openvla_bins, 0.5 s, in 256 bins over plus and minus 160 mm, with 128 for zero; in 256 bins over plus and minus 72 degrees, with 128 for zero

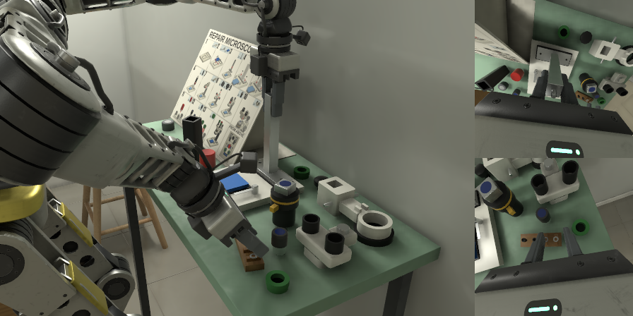R 27 133 701, 58 60 55, 36 41 -84, 36. L 73 -103 902, 1 89 45, 48 39 -79, 24. Base. Camera 484, -1 -90 -44

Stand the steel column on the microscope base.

128 128 128 128 128 128 83 128 131 130 128 128 128 0 128 128 128
